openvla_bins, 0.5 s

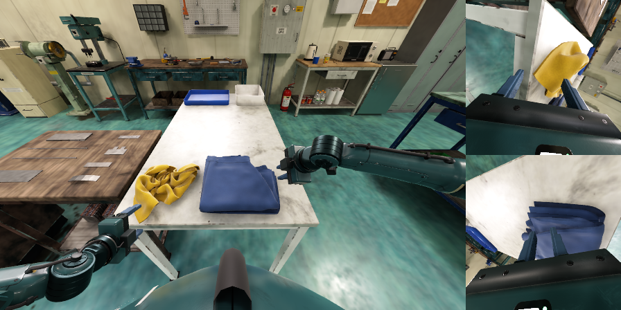R 171 62 551, -21 33 92, 0 94 -34, 28. L -313 213 509, 0 -10 100, 0 -100 -10, 76. Base. Head 0 40. Camera 517, 0 -77 -64

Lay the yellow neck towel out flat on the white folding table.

128 128 128 128 128 128 65 126 142 144 129 128 128 196 128 128 128 128 128
